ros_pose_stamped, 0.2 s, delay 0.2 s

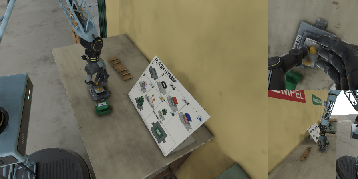R 463 330 865, 0 0 -100, 85 52 0, 21, tips 0 -22 175, 30 18 177, 0 23 178, -30 19 177. Base. Camera 423 -394 1616, 24 62 -75, 96 -28 8
pose: {position: {x: 0.4634, y: 0.3305, z: 0.8647}, orientation: {x: 0.490, y: 0.871, z: 0.001, w: 0.000}}
gripper: {position: 0.0215}
thumb: {thumb_x: 0.0000, thumb_y: -0.0223, thumb_z: 0.1747}
index: {index_x: 0.0303, index_y: 0.0183, index_z: 0.1773}
middle: {middle_x: 0.0000, middle_y: 0.0225, middle_z: 0.1775}
ring: {ring_x: -0.0303, ring_y: 0.0191, ring_z: 0.1771}
base: {forward: 0.0000, left: 0.0000, turn_left: 0.000}

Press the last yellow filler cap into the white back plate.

pose: {position: {x: 0.4549, y: 0.3250, z: 0.8817}, orientation: {x: 0.490, y: 0.871, z: 0.001, w: 0.000}}
gripper: {position: 0.0218}
thumb: {thumb_x: 0.0000, thumb_y: -0.0230, thumb_z: 0.1757}
index: {index_x: 0.0303, index_y: 0.0207, index_z: 0.1783}
middle: {middle_x: 0.0000, middle_y: 0.0218, middle_z: 0.1785}
ring: {ring_x: -0.0303, ring_y: 0.0211, ring_z: 0.1781}
